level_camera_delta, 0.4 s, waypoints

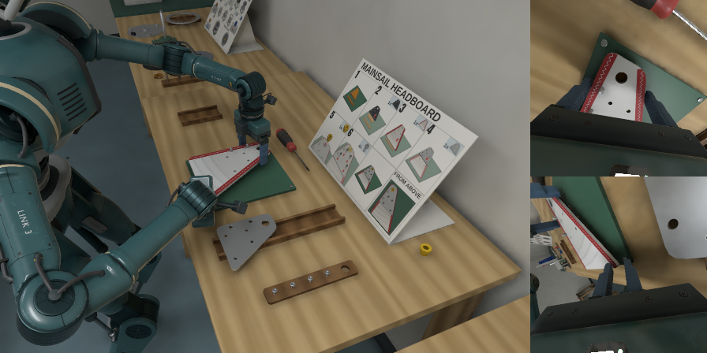R -144 661 710, -6 70 71, 6 72 -70, 21. L -37 666 931, 0 100 1, 60 1 -80, 93. Base. Camera 1541, 0 63 77, 100 0 0

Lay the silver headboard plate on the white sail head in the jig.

R500498496499501501500 L500500500500500500517 B500500500
